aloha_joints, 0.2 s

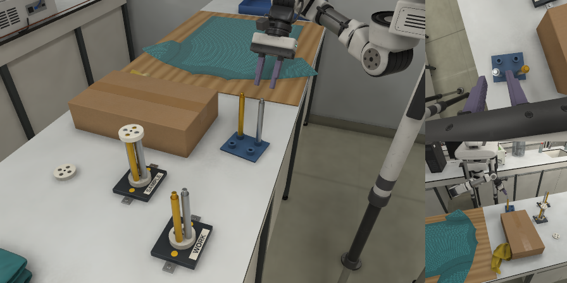R joints 31 97 -62 134 -69 75 8, 469 293 202, -8 50 -86, 99 16 0, 32. Torso joints 648. Base. Camera 104 1039 634, 47 -64 -61, -81 -58 -1
[0.540, 1.696, -1.081, 2.330, -1.208, 1.305, 0.147, 0.29, 0.648, 0.000, 0.000, 0.000]

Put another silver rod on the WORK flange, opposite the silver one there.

[0.608, 1.661, -1.056, 2.364, -1.187, 1.332, 0.115, 0.29, 0.647, 0.000, 0.000, 0.000]
